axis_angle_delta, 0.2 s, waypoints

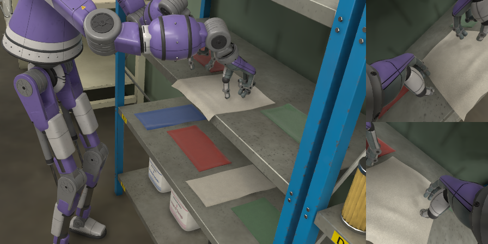R 619 -87 982, 0 0 -100, 71 71 0, 35, tips 15 22 124, 23 72 125, 6 71 125, -10 40 66. L 474 40 989, -1 0 -100, -86 -51 1, 35, tips 15 -22 124, 24 -72 125, 6 -72 125, -10 -40 66. Camera 773 -1228 1549, -22 83 -51, 95 31 9

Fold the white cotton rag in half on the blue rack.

right position: 1.4 -0.8 -0.2; rotation: 0.05 -0.69 0.73 0.4; gripper: 3.5; thumb: 0.0 0.0 0.0; index: 0.0 0.0 0.0; middle: 0.0 0.0 0.0; ring: 0.0 0.1 0.1
left position: 1.7 -0.3 -0.6; rotation: 0.04 -0.05 1.00 8.0; gripper: 3.5; thumb: 0.0 0.0 0.0; index: 0.0 0.0 0.0; middle: 0.0 0.0 0.0; ring: 0.0 0.0 0.1
